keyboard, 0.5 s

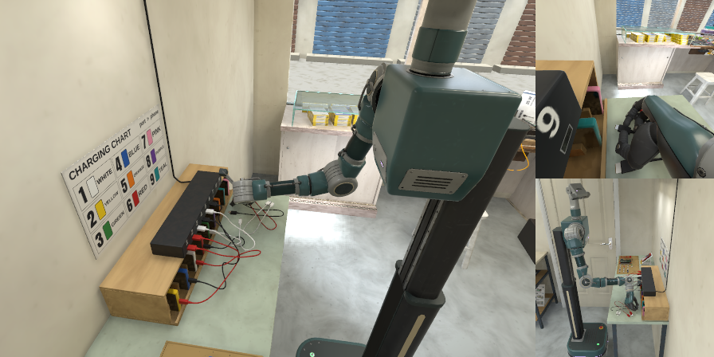R -103 714 939, -45 85 29, 53 0 85, 2, tips 18 34 106, 19 58 108, 6 44 65, -10 43 57, -21 41 52. Base. Camera 731, 2 54 84, 100 -3 0

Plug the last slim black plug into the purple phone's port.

> d16 r20 s21 k9 q2 j4 x2
